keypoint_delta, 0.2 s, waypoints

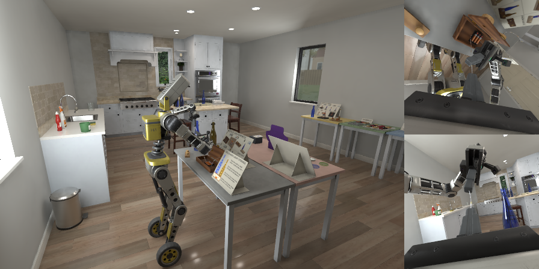R -50 507 1932, -57 -35 75, 80 -1 60, 0. L -69 442 1963, 13 75 -64, 65 -56 -52, 0. Base. Camera 777, 0 26 96, 100 0 0

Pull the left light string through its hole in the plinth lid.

R500500500497500497504499502 L501501499517486488484514514 B500500500
